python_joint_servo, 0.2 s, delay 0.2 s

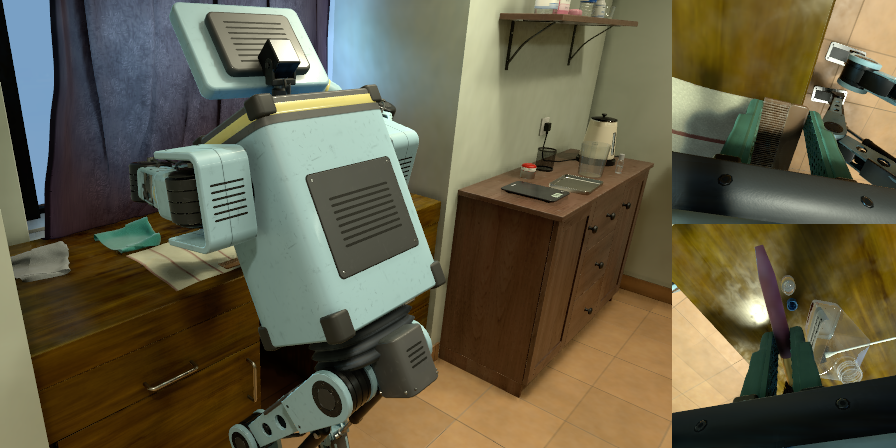R joints 131 57 -81 100 99 -106 -25, 503 -325 1023, 0 0 -100, 94 -34 0, 13. L joints 110 -9 -97 99 80 -86 18, 322 -128 806, 0 0 -100, -100 0 0, 39. Torso joints 366. Base. Camera -729 747 1399, 63 -69 -36, -73 -69 4
right.servo_j([2.283, 0.988, -1.420, 1.750, 1.730, -1.852, -0.434])
right.gripper.move(0.013)
left.servo_j([1.924, -0.151, -1.687, 1.725, 1.388, -1.506, 0.322])
left.gripper.move(0.039)
torso.move(0.366)
base.move(0.000, 0.000, 0.000)

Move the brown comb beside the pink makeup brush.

right.gripper.move(0.009)
left.servo_j([1.950, -0.036, -1.678, 1.671, 1.417, -1.483, 0.152])
left.gripper.move(0.034)
